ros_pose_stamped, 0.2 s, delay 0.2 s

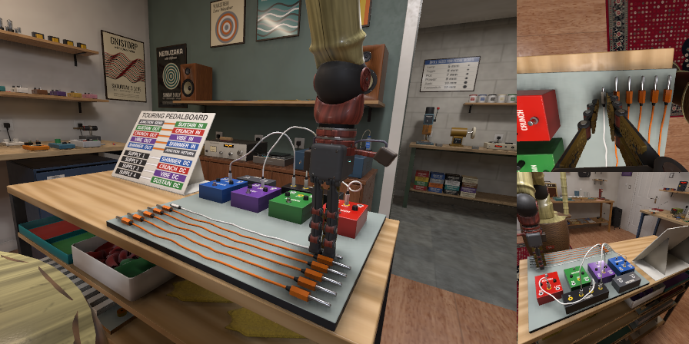R 552 -63 39, 0 0 -100, -100 -5 0, 17. Camera 120 -207 253, 81 55 -20, 57 -82 4
pose: {position: {x: 0.5519, y: -0.0633, z: 0.0394}, orientation: {x: -0.724, y: 0.690, z: 0.000, w: 0.001}}
gripper: {position: 0.0166}

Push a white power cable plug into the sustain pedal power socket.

pose: {position: {x: 0.5545, y: -0.0629, z: 0.0308}, orientation: {x: -0.723, y: 0.690, z: 0.000, w: 0.001}}
